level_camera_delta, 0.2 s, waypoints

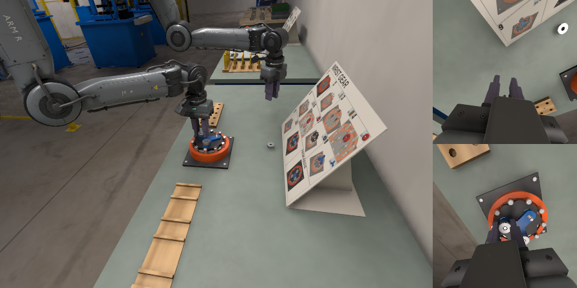R -86 431 660, 1 100 0, 94 -1 -34, 24. L 196 386 830, 0 100 0, -82 0 -57, 24. Base. Camera 506, -4 59 80, 100 7 0

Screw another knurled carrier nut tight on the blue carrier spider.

R500500500501554500476 L500500500 B500500500
